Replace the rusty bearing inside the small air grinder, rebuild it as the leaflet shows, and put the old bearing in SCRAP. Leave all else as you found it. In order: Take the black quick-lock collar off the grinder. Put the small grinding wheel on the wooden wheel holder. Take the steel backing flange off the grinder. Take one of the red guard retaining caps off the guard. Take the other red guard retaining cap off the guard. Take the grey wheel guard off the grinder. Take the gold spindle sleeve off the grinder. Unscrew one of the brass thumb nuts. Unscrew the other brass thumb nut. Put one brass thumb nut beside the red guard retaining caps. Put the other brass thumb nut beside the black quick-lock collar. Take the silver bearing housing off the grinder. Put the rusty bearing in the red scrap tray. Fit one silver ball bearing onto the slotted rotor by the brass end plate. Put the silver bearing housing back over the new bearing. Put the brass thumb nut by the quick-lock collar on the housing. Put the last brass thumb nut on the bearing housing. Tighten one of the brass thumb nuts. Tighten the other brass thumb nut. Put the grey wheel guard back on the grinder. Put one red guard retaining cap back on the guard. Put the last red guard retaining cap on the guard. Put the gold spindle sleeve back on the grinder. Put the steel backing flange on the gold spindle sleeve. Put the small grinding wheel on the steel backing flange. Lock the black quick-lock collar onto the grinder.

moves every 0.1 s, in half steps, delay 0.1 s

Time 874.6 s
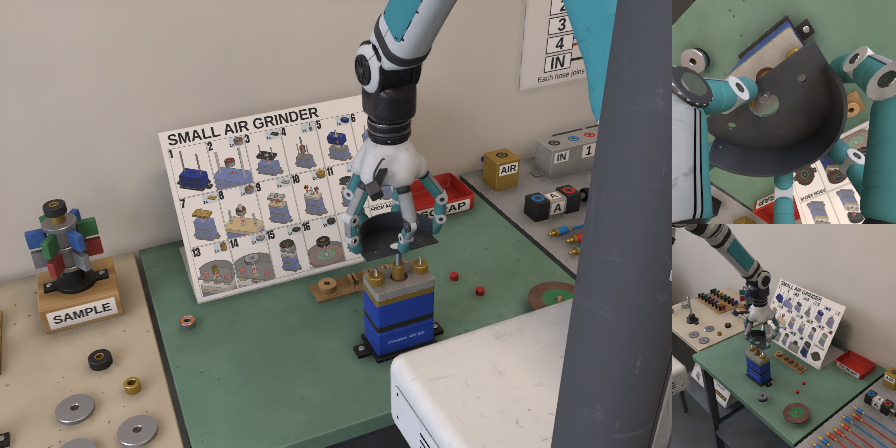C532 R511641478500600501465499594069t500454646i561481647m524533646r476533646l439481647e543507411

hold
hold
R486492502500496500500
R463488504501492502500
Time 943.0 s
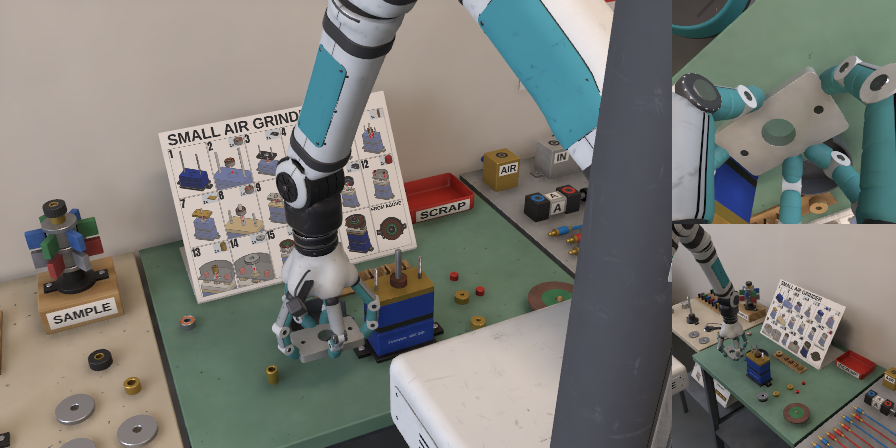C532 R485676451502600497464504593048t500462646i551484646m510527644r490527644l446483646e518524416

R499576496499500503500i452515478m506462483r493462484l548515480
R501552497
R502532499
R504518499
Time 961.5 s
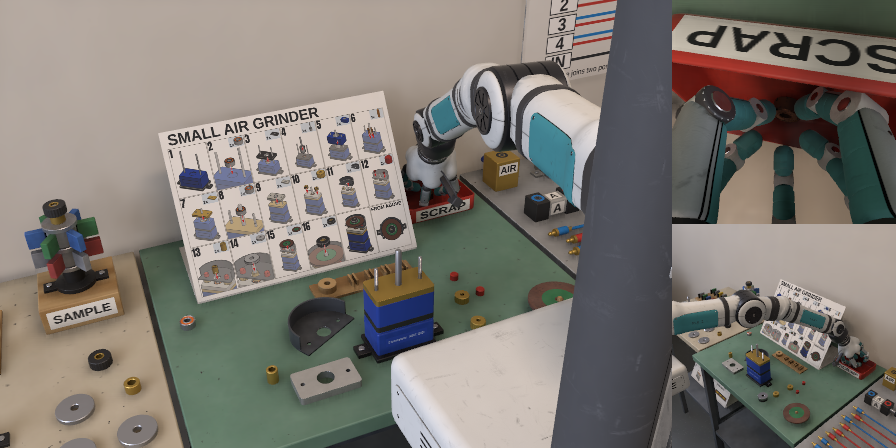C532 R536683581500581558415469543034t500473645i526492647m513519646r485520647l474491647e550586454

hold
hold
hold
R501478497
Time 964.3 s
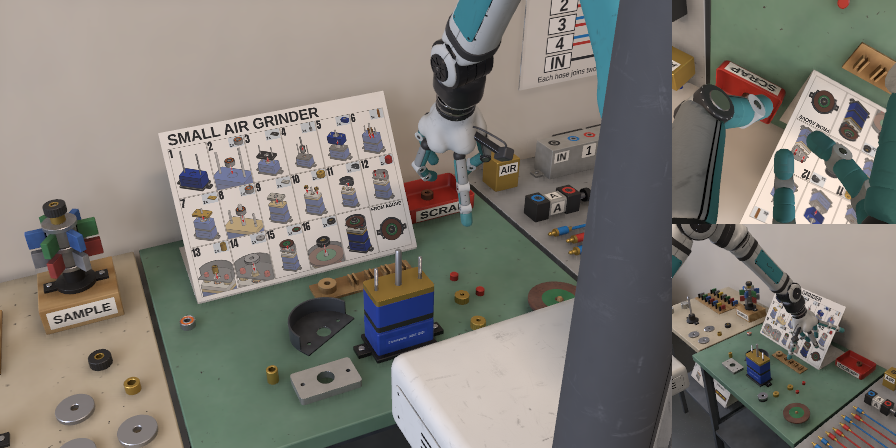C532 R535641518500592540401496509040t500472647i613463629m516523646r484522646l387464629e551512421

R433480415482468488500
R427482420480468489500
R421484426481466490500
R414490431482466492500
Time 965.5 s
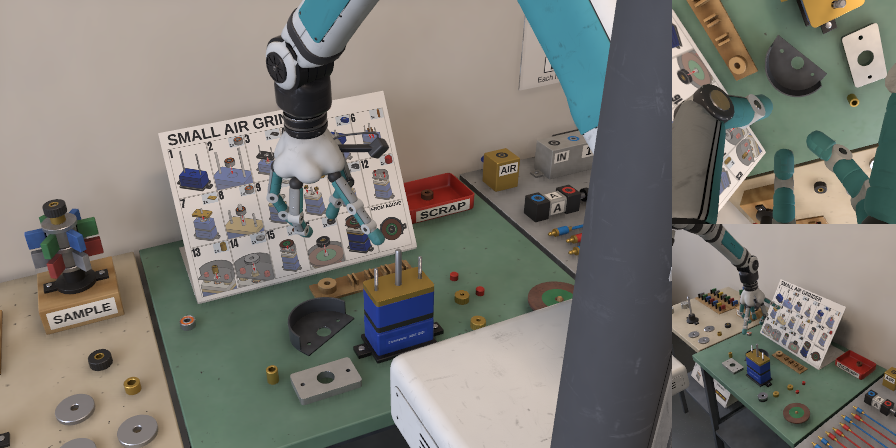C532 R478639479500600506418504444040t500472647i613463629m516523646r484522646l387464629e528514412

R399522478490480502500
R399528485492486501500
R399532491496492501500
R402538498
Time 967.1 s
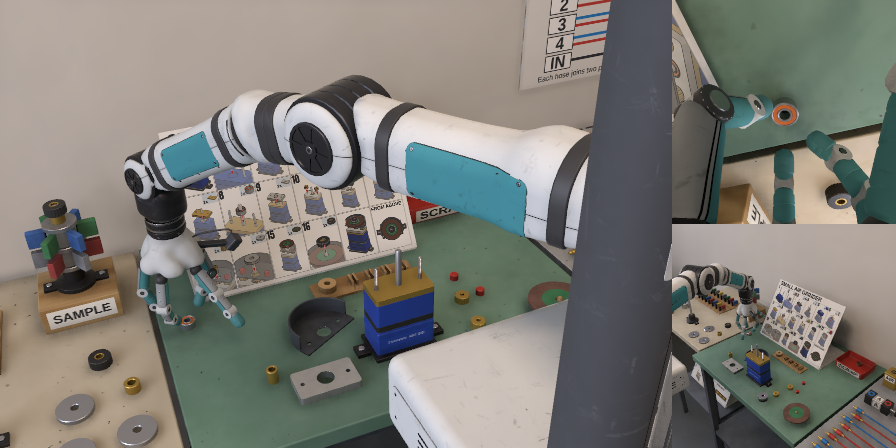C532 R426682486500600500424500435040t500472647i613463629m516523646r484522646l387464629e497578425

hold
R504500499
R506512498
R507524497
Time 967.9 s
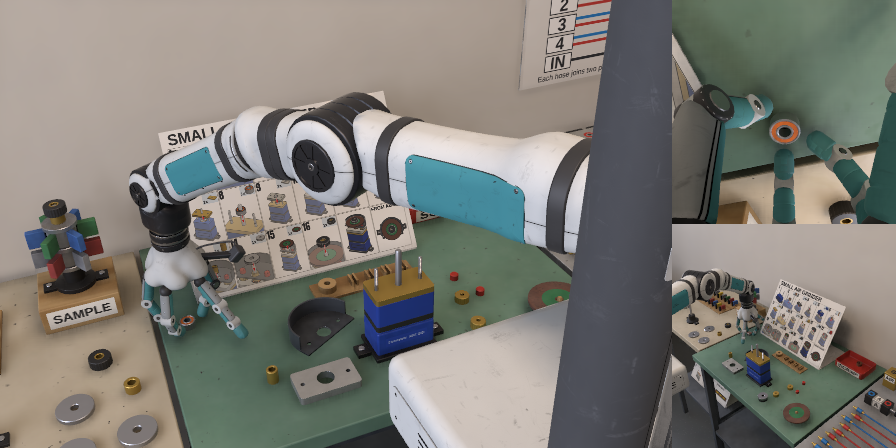C532 R427688486500600500424500435040t500472647i613463629m516523646r484522646l387464629e497584425

hold
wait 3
R506496498
hold
hold
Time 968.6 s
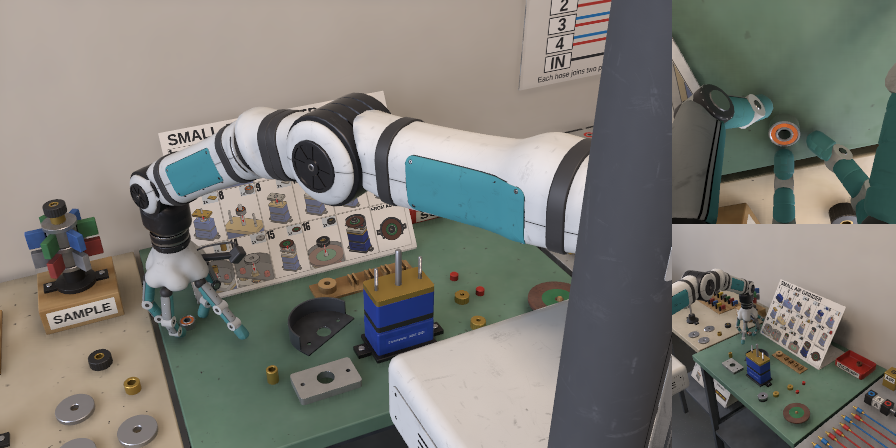C532 R427688486500600500424500435040t500472647i613463629m516523646r484522646l387464629e497583425

hold
Rt500503499m499499500r501499500
Rt500506499m497496500r503496500
Rt500509500m495493500r505493500
Rt500510500m494491500r506491500
Rt500503499m498497499r502497499l501500500
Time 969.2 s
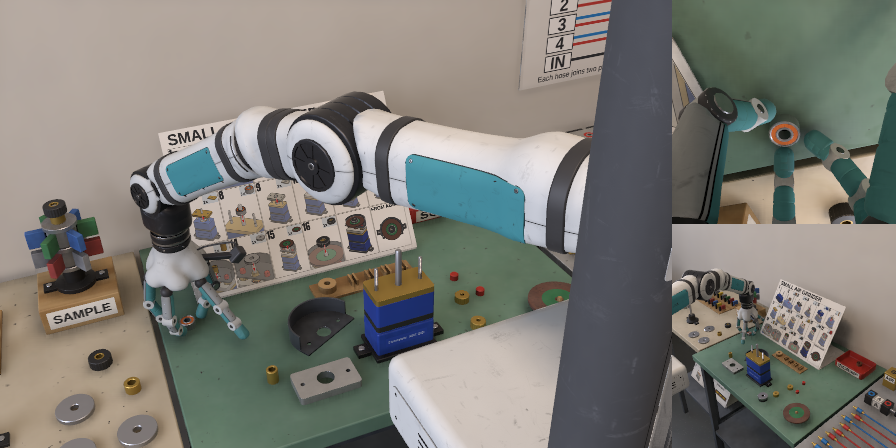C532 R427688486500600500424500435029t500479647i613463629m513519647r487518647l387464629e497583425

Rt500508496i497501502m495494497r505494497l504501504
Rt500512493i494502505m493491494r507491494l506502505
Rt500513494i494502505l506502505
Rt500511494i494502505l507502506
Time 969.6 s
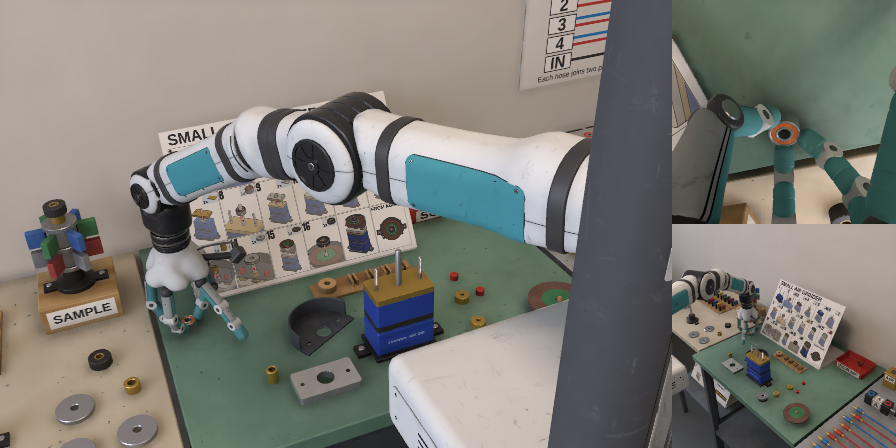C532 R427688486500600500424500435021t500482646i609465632m511516646r489515646l391465633e497583425

Ri494502505l505501504
R504494499i494502505l503501502
R504478499i494502504
R504458499i494502504
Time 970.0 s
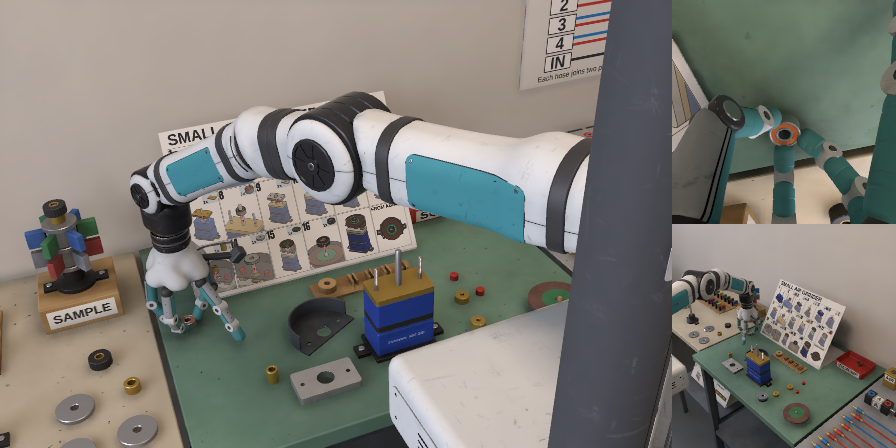C532 R427688486500600500424500435021t500483646i602467638m511516646r489515646l399467639e497582425

R504430499i494502504l503501502
R507408497i494502504m494491495l504501502
R513392495
R518390491
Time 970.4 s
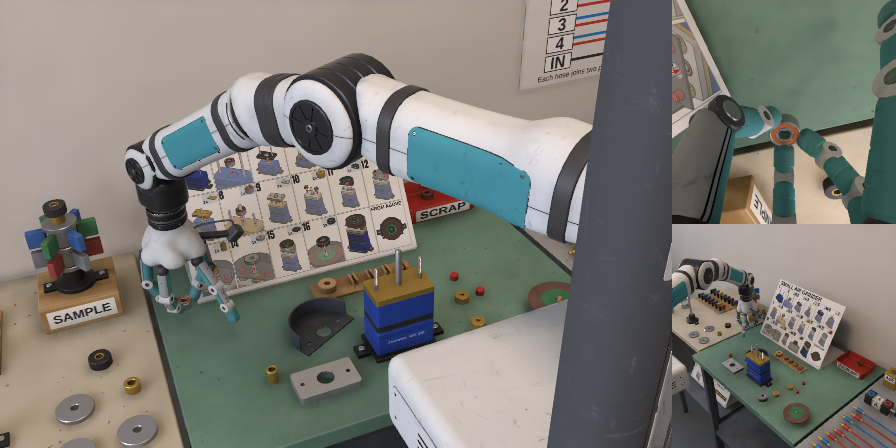C532 R427672486500600501424500435021t500483646i595469643m511516646r489515646l403469642e499565424

R528390489i499500500l504501502
R537392485
R551398482r507491495l504501502
R563408479i498501501l503501502
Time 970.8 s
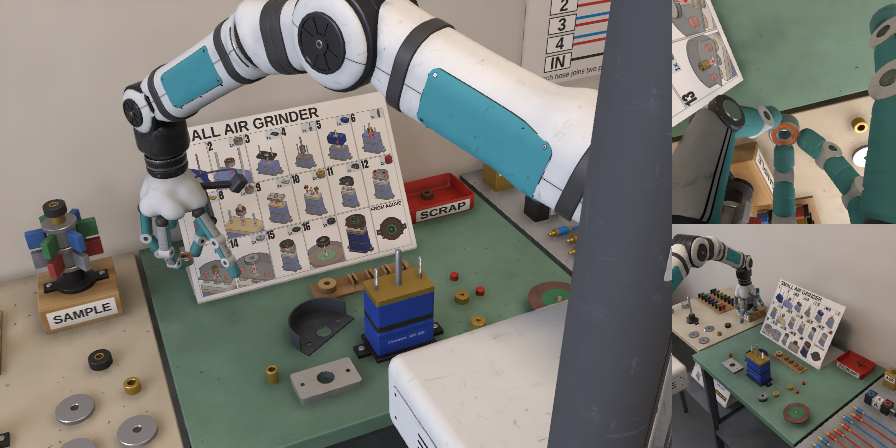C532 R433650484499600501424500435021t500483646i593470644m511515646r489516646l407470643e505542420

R577422478497504499500
R589436475497512499500
R599452473499536498500
R606466475499564498500
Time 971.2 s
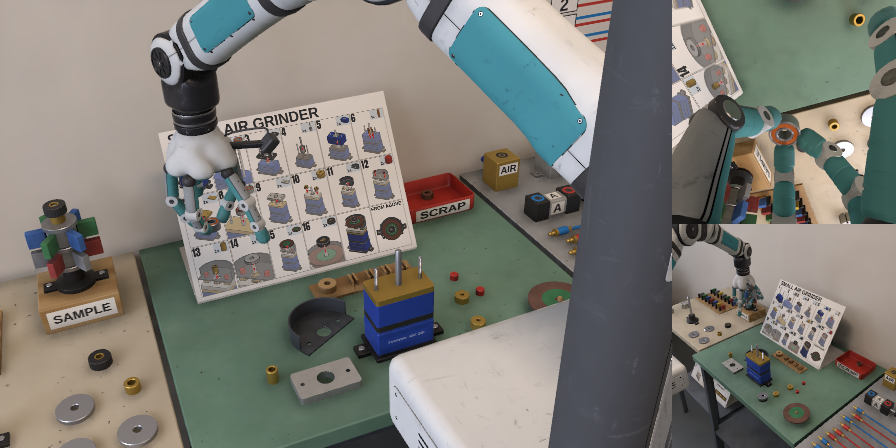C532 R450634479499600500420500440021t500482646i592470644m511515646r489515646l409470645e517522414

R607480476499582498500t500510495i498500500r506491494l499500499
R606490479497588499500
R605500482498590501500
R602506485500592500500i499500500l501500500
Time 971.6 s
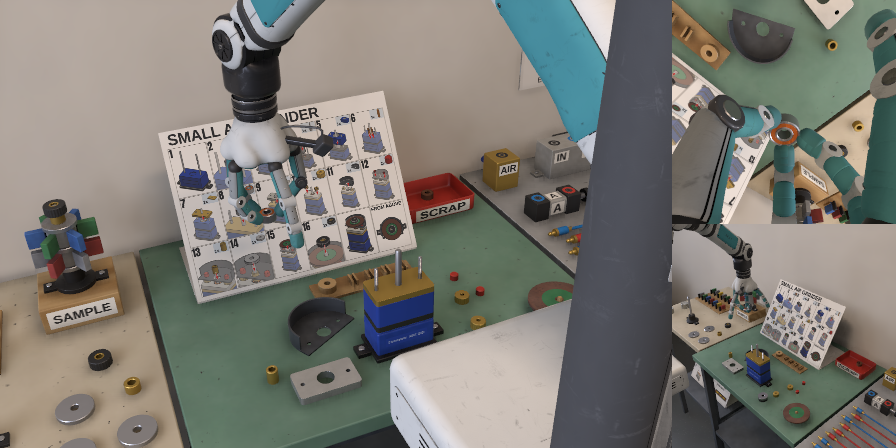C532 R472631474499600500400499496021t500482646i589471645m511515646r489515646l409470644e529511409

R600510486499592498500t500511494m494492495l502501501
R601514488499592498500
R604520491499590498500
R605524492499588498500
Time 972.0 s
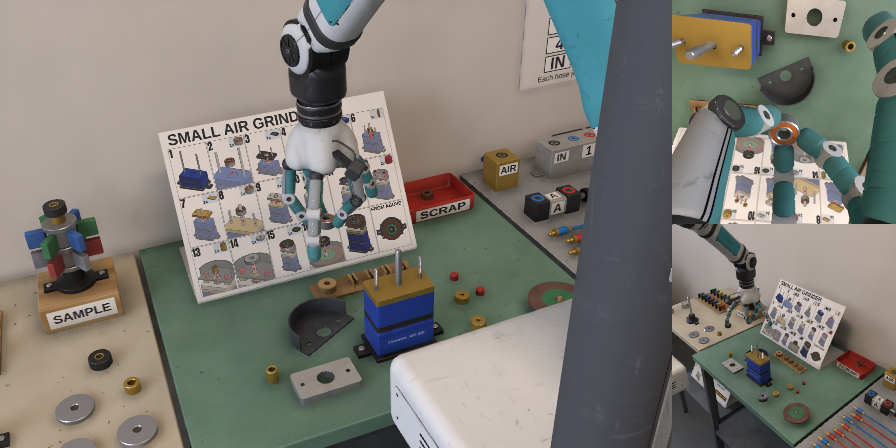C532 R493634472500600500420500560021t500482646i589471645m511515646r489515646l410471645e539506406

R595524496500576500500
R581524498500560500500
R554526500500538500500
R526526500499518498500
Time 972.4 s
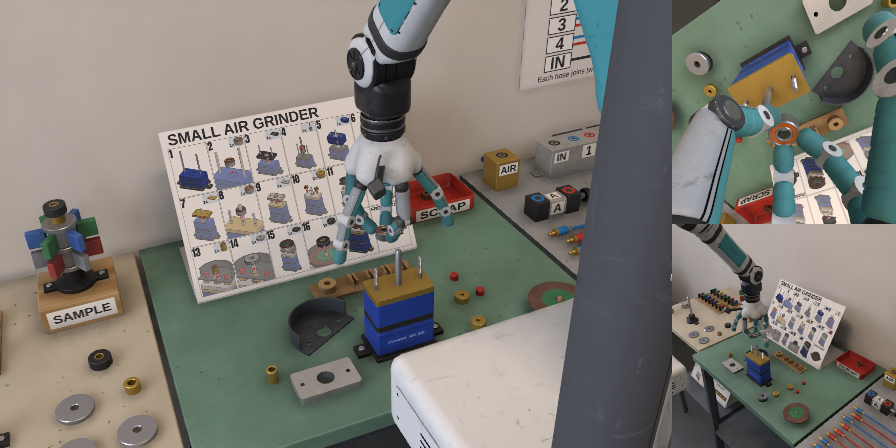C532 R512640471500600500460500592021t500482646i589471645m511515646r489515646l410471645e544505407

R508516499
hold
hold
hold
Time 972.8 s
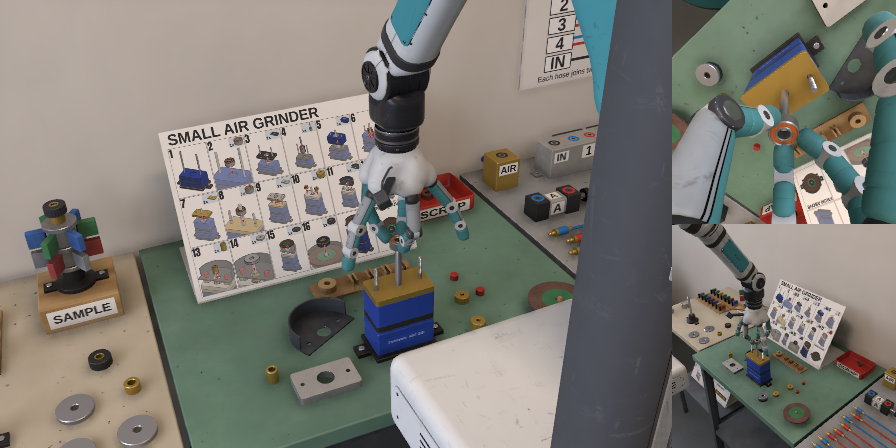C532 R514643471500600500464501593021t500482646i589471645m511515646r489515646l410471645e544505409

R504502499
R504506499503500501500
R504508499
R502508499
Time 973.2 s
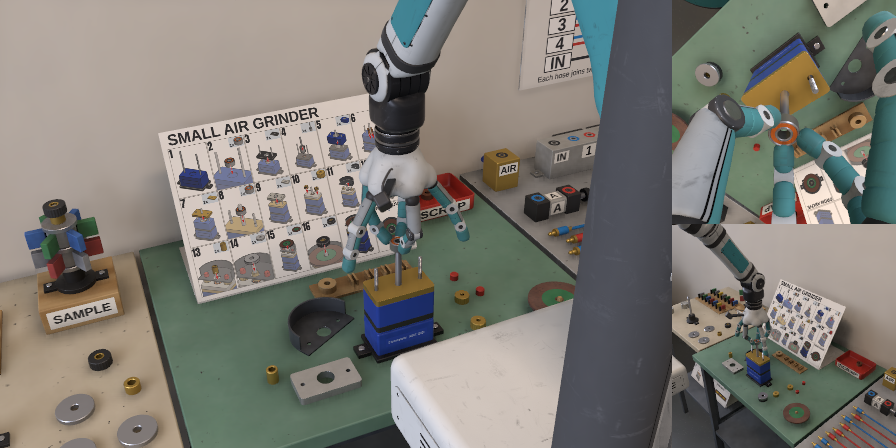C532 R514644471500600501464500593021t500482646i589471645m511515646r489515646l410471645e544506409

hold
hold
R504498499
hold
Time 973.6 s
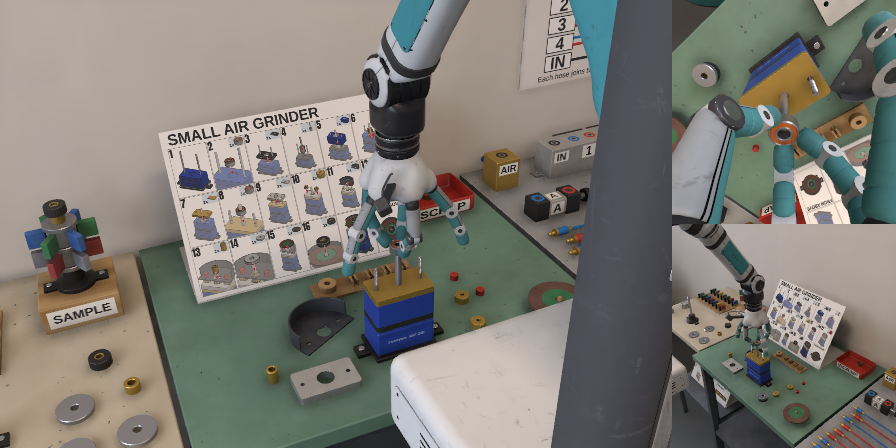C532 R514645471500600501464499593021t500482646i589471645m511515646r489515646l410471645e543506410

hold
hold
R502510499
R502524499
R502530499
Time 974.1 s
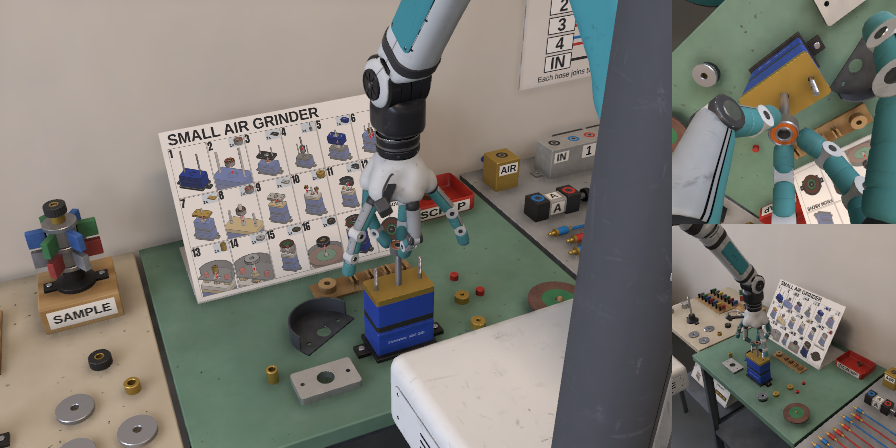C532 R514647471500600501464499593021t500482646i589471645m511515646r489515646l410471645e542507411

R502528499
R504528499
R504528499
R504528499
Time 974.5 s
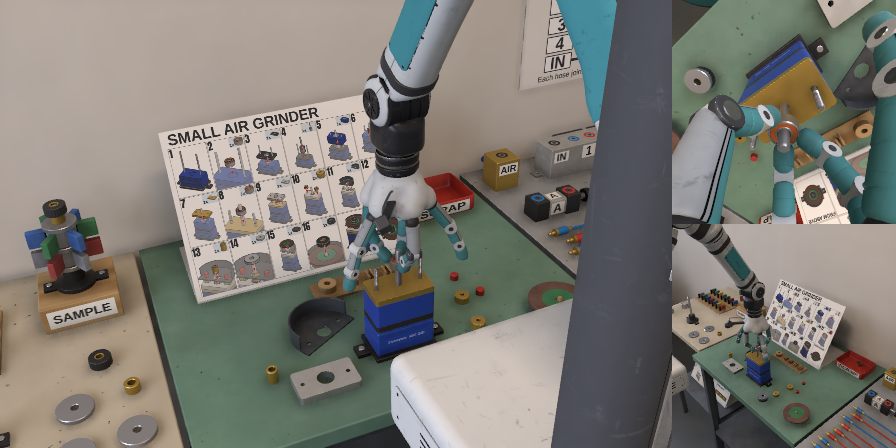C532 R514653471500600501464500593021t500482646i589471645m511515646r489515646l410471645e541510415

R502526499
R502522499
R502516499
hold
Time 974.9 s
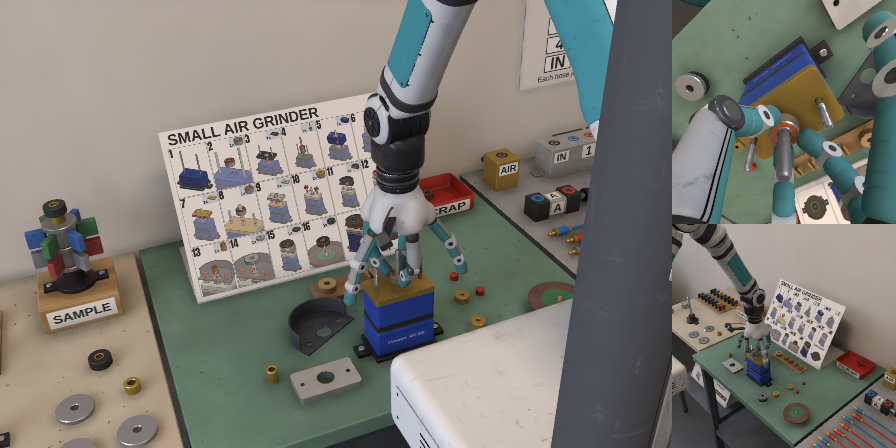C532 R514659471500600501464500593021t500482646i589471645m511515646r489515646l410471645e539513418

hold
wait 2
Rt500506498m497496498r503496498
Rt500501500m500499500r500499500
Rt500499500m500501500r500501500
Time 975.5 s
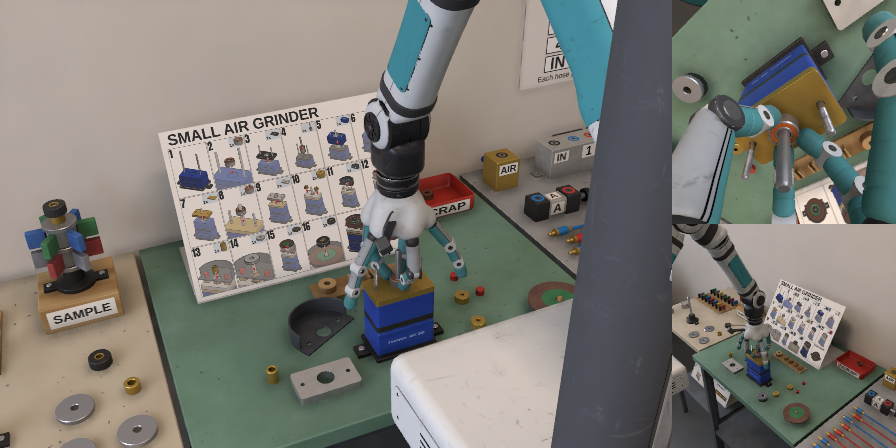C532 R514660471500600501464499593021t500482646i589471645m511515646r489515646l410471645e539513418

Rm500501500r500501500
Rt500499499m501501499r500501499
Rt500499499i502500499r499501499l498499499
Rt500494500i504499498m503504500r497504500l496499498
Rt500491500i514496493m505507500r495506500l487496492
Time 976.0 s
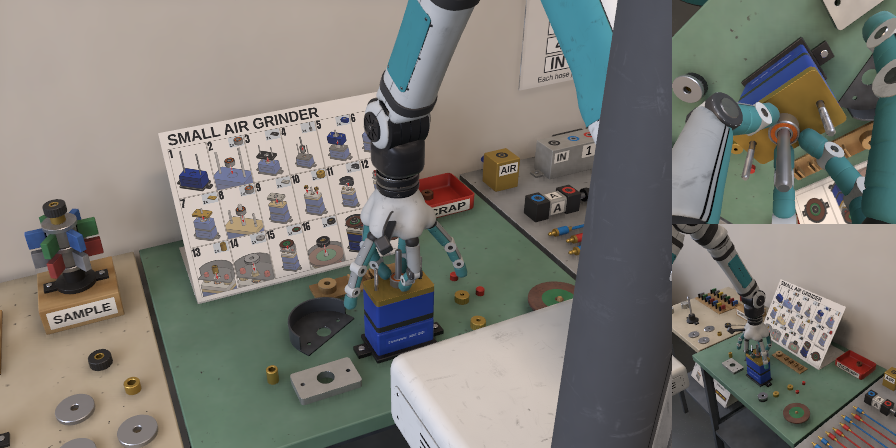C532 R514660471500600501464499593026t500479646i589471644m512517646r488517646l410471645e539513418

Ri515495492m504506501r496506501l486495491
Ri517495489l485495490
Ri511496491l488496491
Ri508497493l492497493
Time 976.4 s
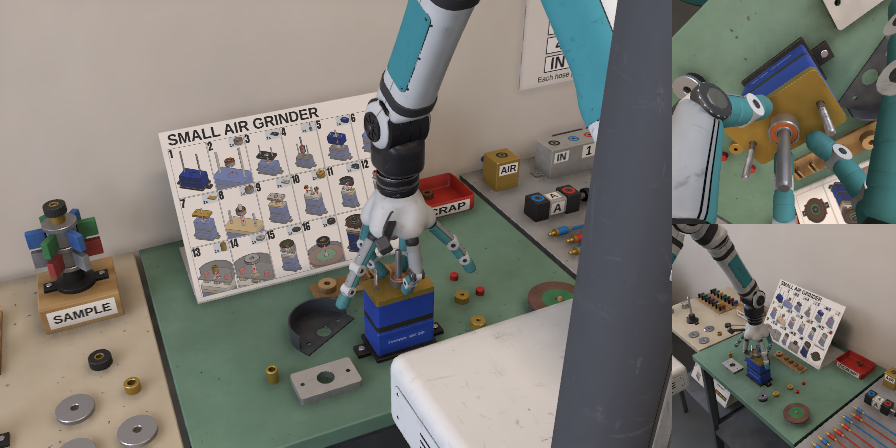C532 R514660471500600501464499593041t500471646i606466635m517523646r483523646l394466635e539513418

R504496499t500500501l495498495
R504488499
R502478499
R501470497i501500499
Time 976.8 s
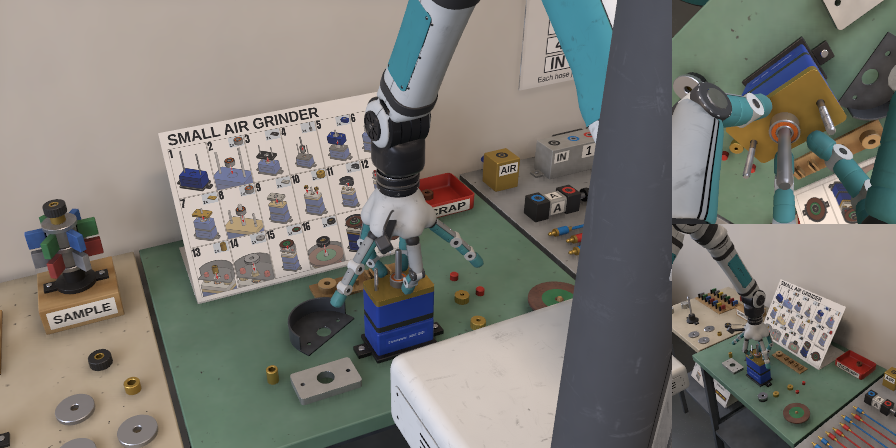C532 R514658471500600501464499593041t500471647i612463630m517523647r483523647l388464629e540512417

R503458497
R504446499
R504446499
R504458499
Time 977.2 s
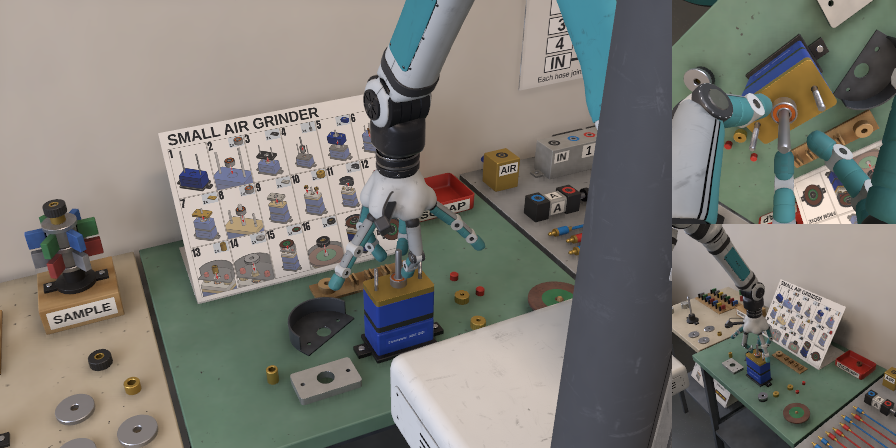C532 R514649471500600501464499593041t500471647i613463629m517523647r483523647l388463629e543507411

R502474499
R502488499
R502496499
hold
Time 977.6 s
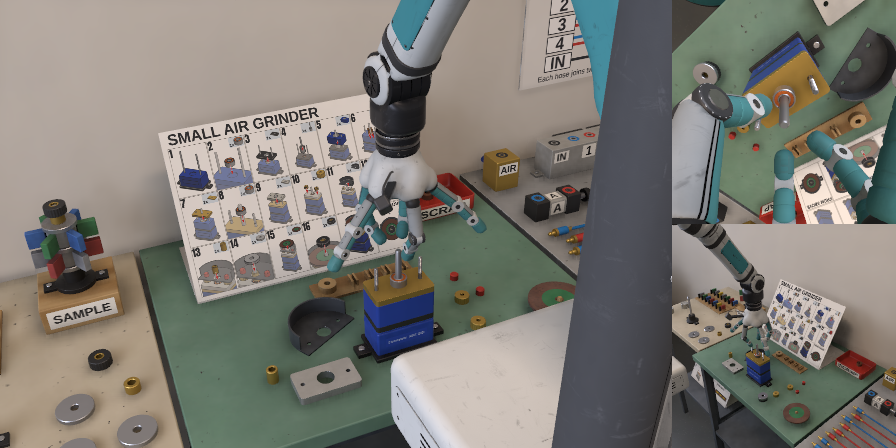C532 R514644471500600501464499593041t500471647i613463629m517523647r483523647l388463629e544506409

hold
hold
hold
R504500499
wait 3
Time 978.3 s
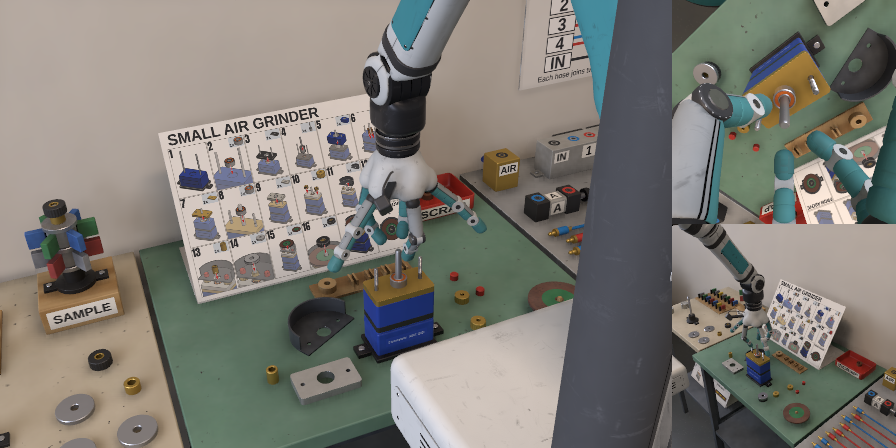C532 R514644471500600501464499593041t500471647i613463629m517523647r483523647l388463629e543506409

Rt500497501i499500501m502503501r498503501l501500501
Rt500483505i493502507m511515505r489514505l507502507
Rt500464505i483506513m523532505r477532505l517506513
Rt500448499i476508515m531543500r469542500l524508515
Rt500454495i479507512m527537495r473537495l522507513
Rt500473494
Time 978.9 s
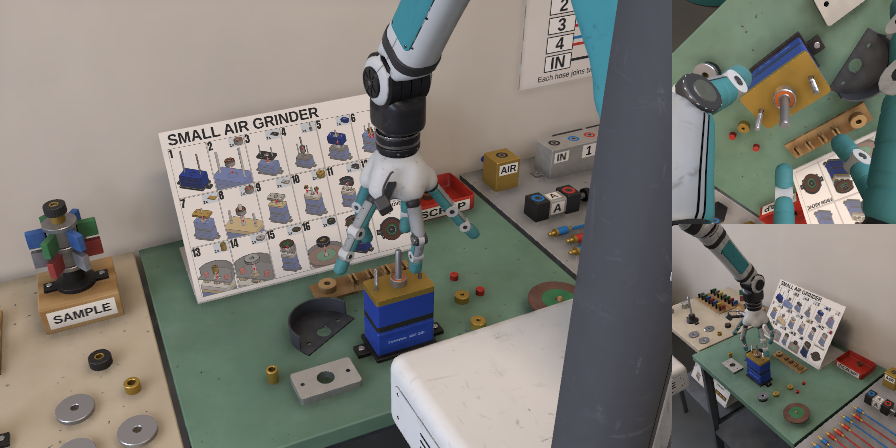C532 R514644471500600501464499593126t500428651i594469642m542557652r459557652l406470644e543506409

hold
hold
hold
hold
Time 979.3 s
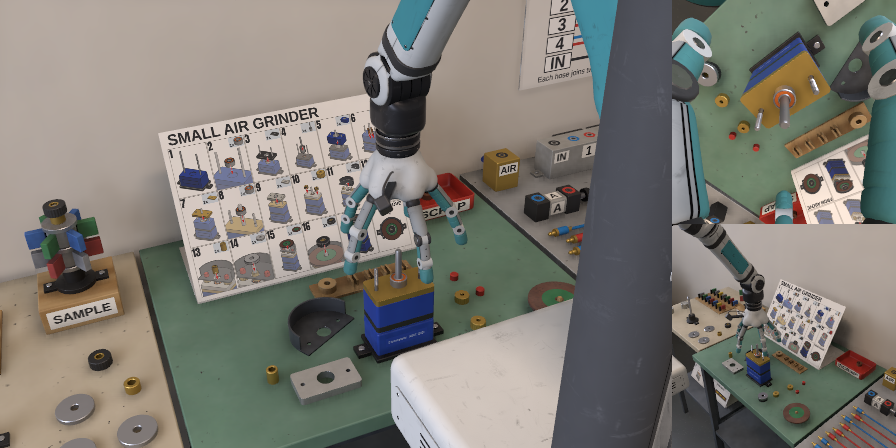C532 R514644471500600501464499593158t500410647i586472646m553572647r447572647l414472647e543506409

R487494488t500509500i496501500m498497500r502497500l504501500
R469492476t500512500i493502500m496494500r504494500l507503500
R450502462t500512500i491503500m494492500r506492500l509503500
R438520454t500508500i490503500m494491500r506491500l510503500
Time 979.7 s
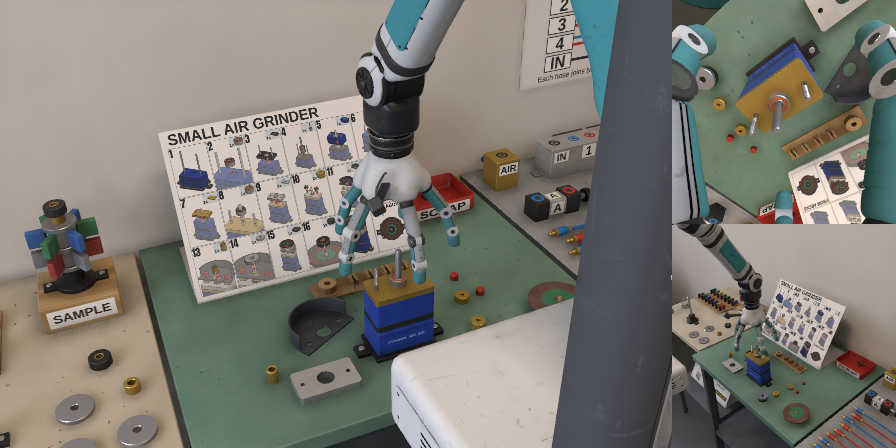C532 R509644468500600501464499593150t500420647i581474647m550568647r450568647l419474647e541505407

R434538449t500506500i490503500m494491500r506491500l510503500
R436550453498500501500t500504500i490504500m493491500r507491500l510503500
R442562457t500504500i490504500m494492500r506492500l510503500
R450572462t500505500i496502500m497497500r503497500l503501500
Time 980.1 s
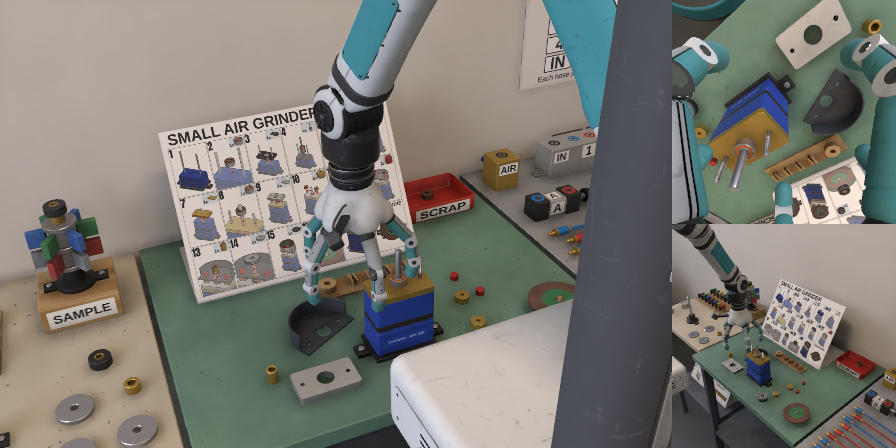C532 R495653458501600500464500593127t500427647i569478647m542557647r458557647l431477647e531510409

R461580466t500506500i496501500m498497500r502497500l503501500
R467584472t500498500i495501500m497496500r503496500l504502500
R477582481t500510501i478507499m486481499r514481499l522507499
R487576488t500499500i499500500m500499500r500499500l500500499
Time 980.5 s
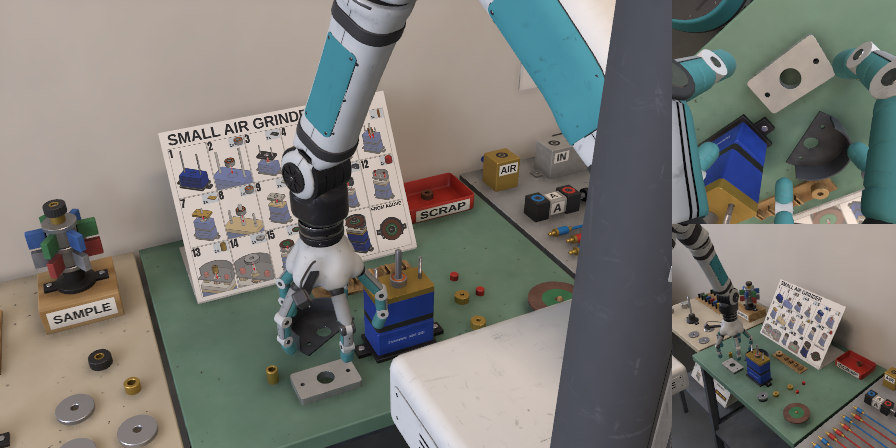C532 R486671451501600500464500593117t500431647i562480647m538553647r462553647l437479647e519521414

R495560493t500502500r497504500l497499500
R501540497t500498499m507509500l491497500
R502518499
R502504499
